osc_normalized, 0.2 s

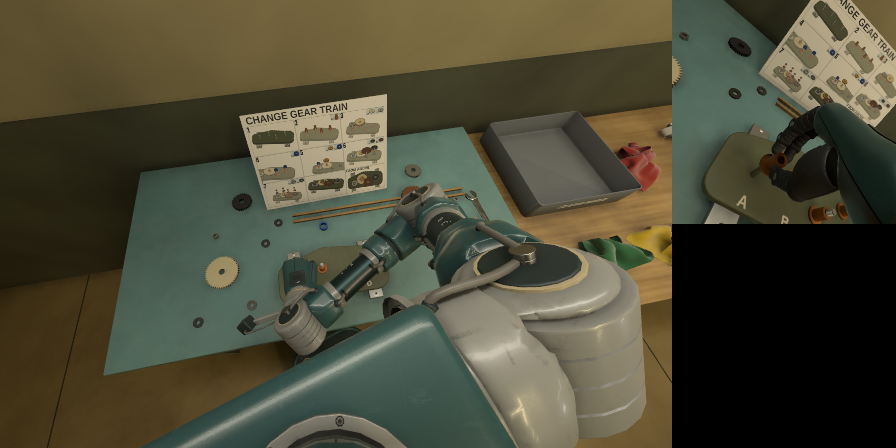R 308 -11 953, 16 -5 -99, 95 -25 17, 11, tips 15 34 124, 24 61 125, 6 59 125, -10 43 56, -22 41 51. Base. Camera 109 -30 1616, 40 -19 -90, -43 -90 0

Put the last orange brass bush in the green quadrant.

[0.003, 0.003, -0.021, 0.000, 0.000, 0.000, 1.00, 0.000, 0.000, 0.000, 0.000, 0.000, 0.000, 0.000, 0.000, 0.000, 0.000, 0.000, 0.000, 0.000, 0.000, 0.000, 0.000, 0.000, 0.000]
